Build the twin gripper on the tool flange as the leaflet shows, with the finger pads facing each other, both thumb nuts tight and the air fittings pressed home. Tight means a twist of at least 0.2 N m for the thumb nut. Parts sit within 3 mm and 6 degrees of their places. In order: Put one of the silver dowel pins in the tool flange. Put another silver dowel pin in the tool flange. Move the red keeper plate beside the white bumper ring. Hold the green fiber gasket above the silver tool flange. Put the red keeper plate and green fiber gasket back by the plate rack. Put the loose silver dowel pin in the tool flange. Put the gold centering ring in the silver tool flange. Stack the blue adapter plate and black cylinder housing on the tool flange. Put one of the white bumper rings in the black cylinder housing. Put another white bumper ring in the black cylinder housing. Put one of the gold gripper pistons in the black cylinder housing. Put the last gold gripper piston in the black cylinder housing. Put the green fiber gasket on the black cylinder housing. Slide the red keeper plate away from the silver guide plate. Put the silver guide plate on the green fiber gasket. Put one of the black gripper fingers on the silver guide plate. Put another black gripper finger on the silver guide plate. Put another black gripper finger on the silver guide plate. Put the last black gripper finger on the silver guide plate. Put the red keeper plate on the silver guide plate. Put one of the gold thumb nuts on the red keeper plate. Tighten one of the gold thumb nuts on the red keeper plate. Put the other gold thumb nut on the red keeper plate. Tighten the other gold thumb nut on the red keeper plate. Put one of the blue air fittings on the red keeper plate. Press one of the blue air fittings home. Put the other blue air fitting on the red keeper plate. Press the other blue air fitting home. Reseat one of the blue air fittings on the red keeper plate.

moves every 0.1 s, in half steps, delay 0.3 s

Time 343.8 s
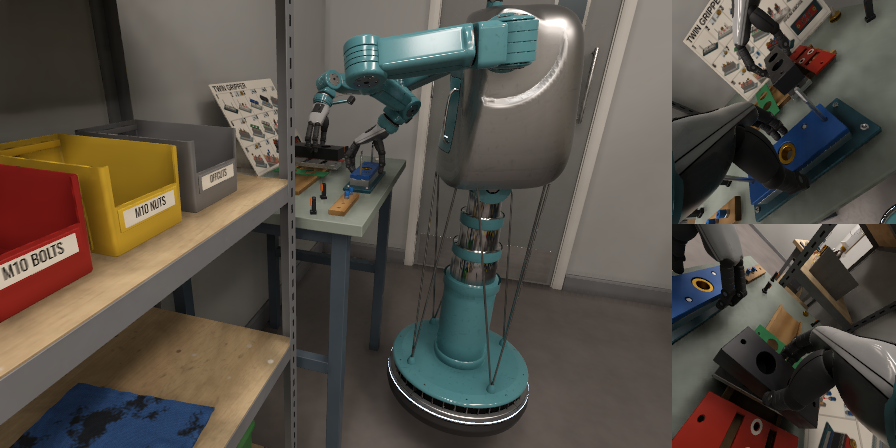C522 R489568597499600501460500408051t515514625i524579625m506579626e559521655 L528577564502600497596497472070t515496624i521411625m504411625e519501498

L499474498
L499466498
L498464496
L498464496
L496464495
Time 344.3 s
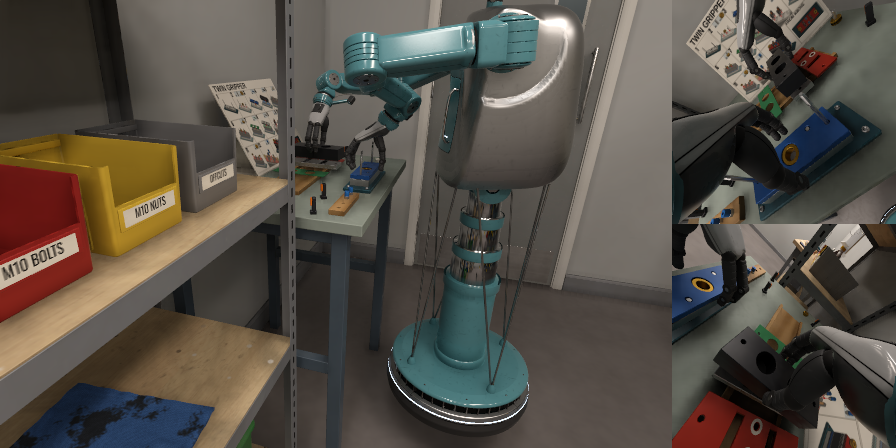C522 R489568597499600501460500408051t515514625i524579625m506579626e559521655 L528574564502600497596498472070t515496624i521411625m504411625e518500497

L496466495
L493466495
L491466491
L489466487
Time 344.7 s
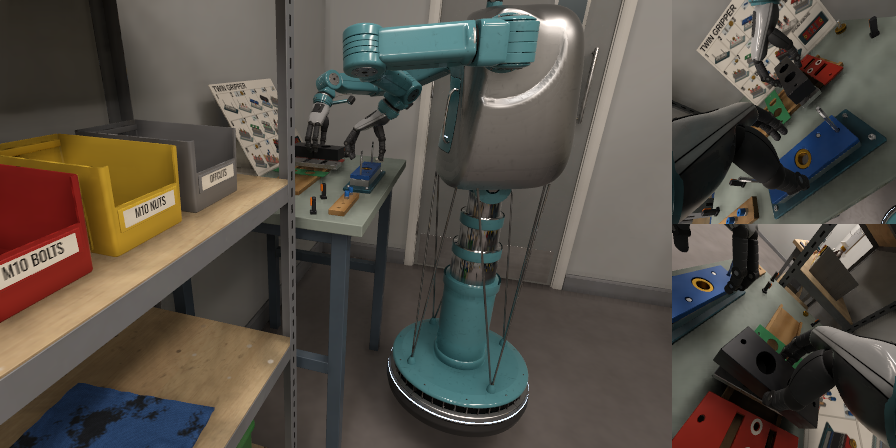C522 R489568597499600501460500408051t515514625i524579625m506579626e559521655 L527566563502600497596498472070t515496624i521411625m504411625e518495495

L489470486
L486472485500506500500
L485474483500512500500
L484476481500520500500
